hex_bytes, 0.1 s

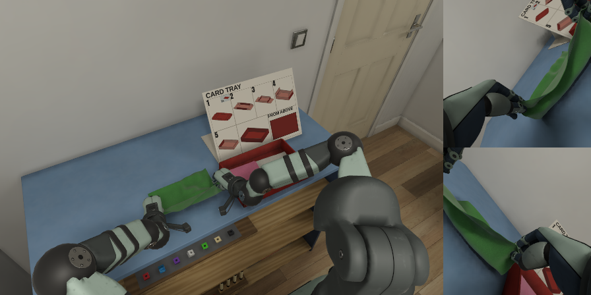R -13 815 628, -22 92 33, -51 -40 76, 0, tips 12 41 101, 17 48 105, 3 44 104, -11 41 102. L -206 818 530, -13 92 38, 28 40 -87, 0, tips 12 -37 105, 19 -45 106, 4 -41 106, -11 -39 102. Base. Camera 911, 0 71 71, 100 0 0

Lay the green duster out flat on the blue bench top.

81172E855826805801FFF80080080080080080080080080080080080080B8E68517E87F7802FFF800800800800800800800800800800800800800800800
